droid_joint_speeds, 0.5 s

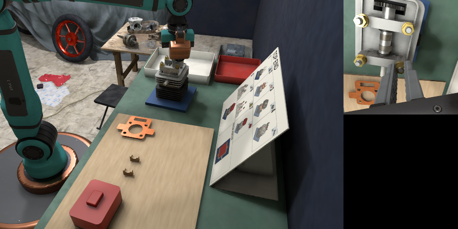R joints -2 -1 100 0 80 93, 651 19 961, 0 0 -100, 100 -2 0, 12. Camera 543 -861 1442, 8 77 -63, 100 -10 0

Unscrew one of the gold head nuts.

[0.00, 0.00, 0.00, -0.01, 0.00, -2.02, 0.94]
